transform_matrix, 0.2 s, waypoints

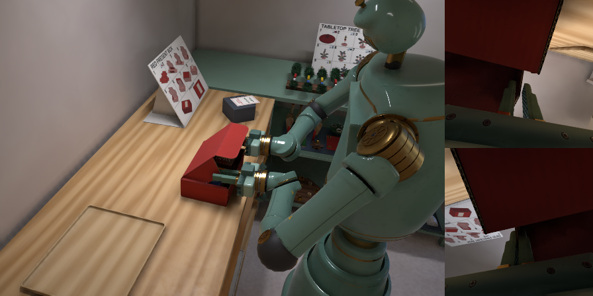R 503 -106 913, 100 -2 -8, 3 100 4, 2. L 476 106 915, 100 3 -9, -3 100 -3, 13. Base. Camera 244 927 1597, 22 -80 -56, -95 -30 5
right matrix: -0.080 0.025 0.996 0.503 0.039 0.999 -0.022 -0.106 -0.996 0.037 -0.081 0.913; gripper: 0.002
left matrix: -0.092 -0.029 0.995 0.476 -0.028 0.999 0.027 0.106 -0.995 -0.025 -0.093 0.915; gripper: 0.013
base: 0.000 0.000 0.000

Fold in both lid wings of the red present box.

right matrix: -0.078 0.031 0.996 0.503 0.034 0.999 -0.029 -0.107 -0.996 0.031 -0.079 0.912; gripper: 0.000
left matrix: -0.092 -0.031 0.995 0.441 -0.029 0.999 0.029 0.119 -0.995 -0.026 -0.093 0.924
